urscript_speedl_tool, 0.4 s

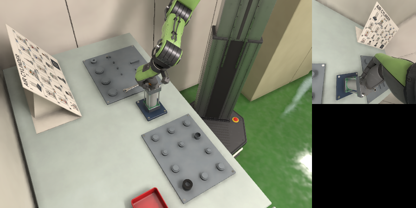R -2 721 682, 22 96 18, -96 18 22, 0, tips 16 39 123, 17 55 124, 6 45 63, -10 43 55. Base. Camera 881, 2 77 64, 100 -3 0

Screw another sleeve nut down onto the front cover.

speedl(in_tool([0.002, 0.002, 0.000, 0.01, 0.01, 0.02]), a=5)
rq_move(236)
set_thumb([-0.001, -0.018, 0.002])
set_index([-0.002, 0.021, 0.002])
set_middle([0.000, -0.001, 0.013])
set_ring([0.000, -0.003, 0.013])
set_base([0.000, 0.000, 0.000])
